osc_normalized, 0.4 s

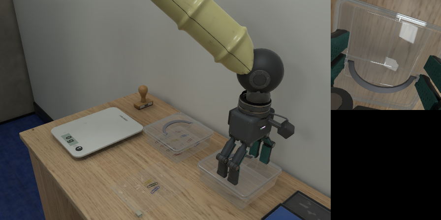R 404 -897 58, -1 0 -100, -71 70 1, 100. Camera -186 -768 534, 86 7 -50, 9 -100 1

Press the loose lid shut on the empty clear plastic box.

[-0.001, 0.002, -0.033, 0.000, 0.000, 0.000, -1.00]
